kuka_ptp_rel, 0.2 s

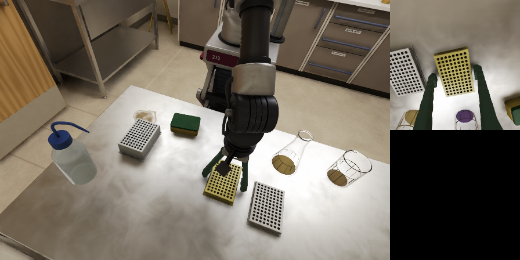R joints -5 58 13 78 -16 45 24, 648 129 895, 0 -1 -100, 0 -100 1, 96. Torso joints 279. Camera 946 111 1409, -64 -18 -75, -35 93 7

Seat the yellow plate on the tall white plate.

PTP_REL {A1 0.01, A2 0.20, A3 -0.05, A4 0.02, A5 -0.02, A6 -0.22, A7 -0.01}
